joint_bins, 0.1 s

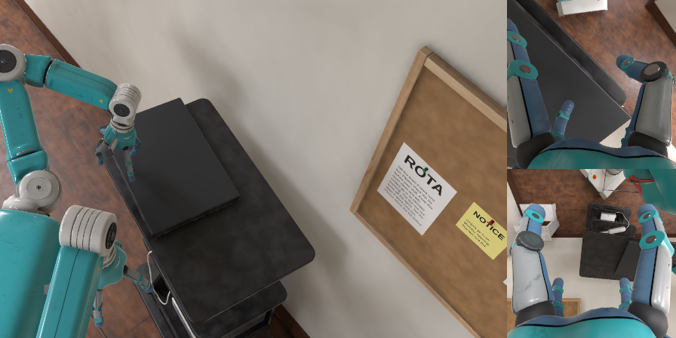R joints 136 28 -64 66 133 -115 -6, 289 15 1516, 0 0 -100, 0 100 0, 126, tips 0 -73 123, 72 0 123, 0 72 123, -72 0 123. L joints 76 139 -89 131 -63 84 -139, 147 502 1175, -19 -17 -97, -76 -59 25, 79, tips 0 47 123, 93 0 111, 0 -46 123, -94 0 111. Torso joints 605. Camera 524 -355 2533, 0 54 -84, 99 10 7

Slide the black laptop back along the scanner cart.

128 128 128 128 128 128 128 255 128 128 128 128 128 128 128 128 128 128 128 128 127 129 124 115 132 126 124 161 128 128 128 128 128 128 128 128 128 128 128 128 128
